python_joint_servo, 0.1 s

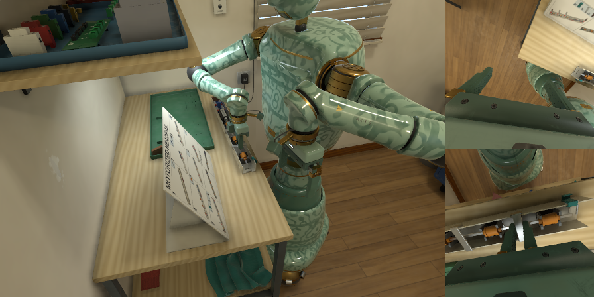R joints 77 21 -101 128 99 -106 -29, 271 -48 44, -1 0 -100, 15 99 0, 15. L joints 107 91 -83 133 147 -128 89, 310 385 247, 0 1 -100, 0 -100 -1, 110. Torso joints 343. Base. Camera 639 789 735, -26 -75 -61, -93 37 -6
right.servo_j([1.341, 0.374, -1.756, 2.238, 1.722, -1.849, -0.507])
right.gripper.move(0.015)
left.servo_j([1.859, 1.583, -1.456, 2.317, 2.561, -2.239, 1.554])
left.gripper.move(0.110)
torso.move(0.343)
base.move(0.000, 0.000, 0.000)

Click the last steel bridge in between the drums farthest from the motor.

right.servo_j([1.343, 0.373, -1.753, 2.235, 1.727, -1.849, -0.510])
right.gripper.move(0.030)
left.servo_j([1.859, 1.583, -1.456, 2.316, 2.562, -2.239, 1.554])
